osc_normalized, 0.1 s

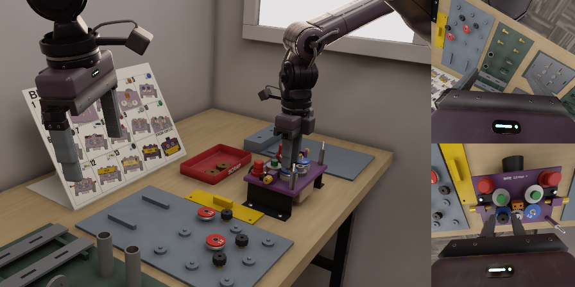R 473 -256 111, 0 0 -100, -2 -100 0, 34. L 523 286 304, -4 -14 -99, -36 93 -11, 110. Base. Camera 85 652 541, 51 -77 -38, -82 -57 3

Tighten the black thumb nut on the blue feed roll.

[0.000, 0.000, 0.000, -0.003, 0.001, 0.347, 0.38, 0.000, 0.000, 0.000, 0.000, 0.000, 0.000, -1.00, 0.000, 0.000, 0.000]
